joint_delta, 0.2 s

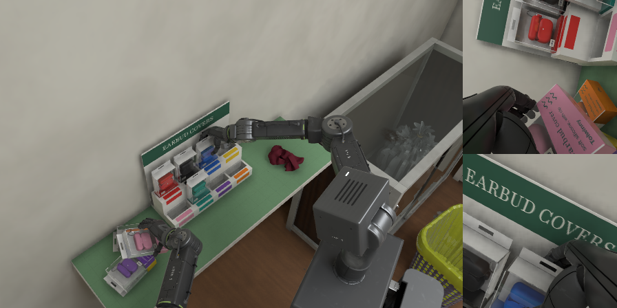R joints 77 64 -91 85 53 -33 65, 638 -378 1051, 27 22 -94, 93 -32 19, 45, tips 13 9 104, 18 69 105, 3 65 105, -10 69 102, -23 71 92. L joints 62 19 -84 89 6 -64 39, 617 9 998, 49 32 -81, -76 60 -23, 81, tips 11 15 101, 17 -84 106, 3 -82 106, -10 -82 102, -23 -79 90. Torso joints 834. Base. Camera 93 479 2207, 30 -57 -76, -87 -49 3

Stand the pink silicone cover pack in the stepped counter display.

R545507505509560462439512t500500500i500500500m500525496r500500500l500499500 L502472440507411500491490t499478505i500509502m500509499r500505501l499500500 B500500500
